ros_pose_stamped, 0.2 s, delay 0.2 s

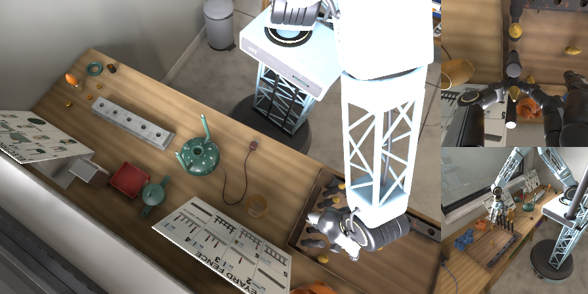R 476 490 192, 0 1 -100, -21 98 1, 15, tips 0 -22 175, 30 104 172, 0 16 178, -30 98 175. Base. Camera 681 312 974, -22 -28 -93, -68 73 -6
pose: {position: {x: 0.4762, y: 0.4901, z: 0.1922}, orientation: {x: 0.104, y: -0.995, z: -0.003, w: 0.001}}
gripper: {position: 0.0149}
thumb: {thumb_x: 0.0000, thumb_y: -0.0218, thumb_z: 0.1751}
index: {index_x: 0.0303, index_y: 0.1039, index_z: 0.1720}
middle: {middle_x: 0.0000, middle_y: 0.0164, middle_z: 0.1775}
ring: {ring_x: -0.0303, ring_y: 0.0980, ring_z: 0.1749}
base: {forward: 0.0000, left: 0.0000, turn_left: 0.000}

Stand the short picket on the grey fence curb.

pose: {position: {x: 0.4807, y: 0.4622, z: 0.2722}, orientation: {x: 0.076, y: -0.997, z: 0.002, w: 0.002}}
gripper: {position: 0.0002}
thumb: {thumb_x: 0.0000, thumb_y: -0.0047, thumb_z: 0.1681}
index: {index_x: 0.0303, index_y: 0.0962, index_z: 0.1754}
middle: {middle_x: 0.0000, middle_y: -0.0112, middle_z: 0.1643}
ring: {ring_x: -0.0303, ring_y: 0.0951, ring_z: 0.1762}
